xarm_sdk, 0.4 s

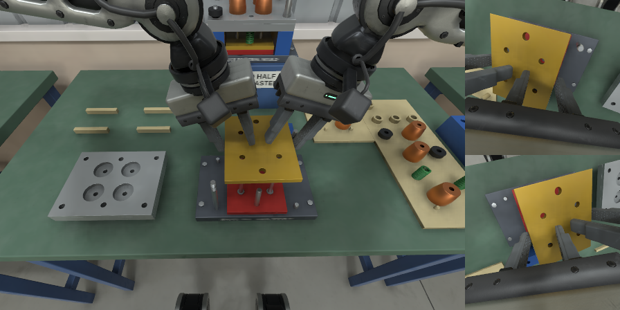R 358 -88 155, 0 31 -95, -2 95 31, 42. L 356 -3 153, 0 -30 -95, -2 95 -30, 43. Base. Head 0 52. Camera 115 0 420, 62 0 -79, 0 -100 0
right.set_servo_cartesian([357.9, -87.6, 155.5, 162.2, 0.1, -178.9])
right.set_gripper_position(327)
left.set_servo_cartesian([355.9, -3.4, 152.9, -162.5, -0.1, -179.0])
left.set_gripper_position(330)
base.move(0.0, 0.0, 0.0)
head.move(0.1, 52.0)

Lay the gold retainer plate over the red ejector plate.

right.set_servo_cartesian([356.9, -79.3, 154.1, 160.1, 0.2, -178.6])
right.set_gripper_position(300)
left.set_servo_cartesian([355.9, -12.9, 153.7, -160.0, 0.2, -179.3])
left.set_gripper_position(303)
head.move(0.0, 51.9)
